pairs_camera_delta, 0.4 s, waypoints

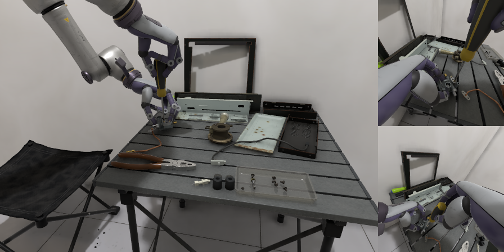R -74 -142 659, -3 76 65, 94 -19 27, 14, tips 14 35 136, 24 69 139, 5 63 137, -11 28 71. L -80 -15 769, 19 95 -23, -95 13 -28, 30, tips 17 -29 136, 24 -73 137, 6 -79 137, -11 -28 70. Camera 320, -1 -91 -40

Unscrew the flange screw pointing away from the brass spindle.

R: position x=-2 y=+2 z=+2 rotation rx=-1.3 ry=-36.9 rz=-21.5 grip=-14 thumb thumb_x=+3 thumb_y=+22 thumb_z=-7 index index_x=-1 index_y=-20 index_z=-7 middle middle_x=+0 middle_y=-3 middle_z=-1 ring ring_x=+0 ring_y=+0 ring_z=+0 | L: position x=-1 y=+5 z=+0 rotation rx=+0.1 ry=+0.1 rz=+0.1 grip=-15 thumb thumb_x=-4 thumb_y=-20 thumb_z=-6 index index_x=+1 index_y=+4 index_z=-1 middle middle_x=-1 middle_y=+17 middle_z=-6 ring ring_x=+0 ring_y=+0 ring_z=+0
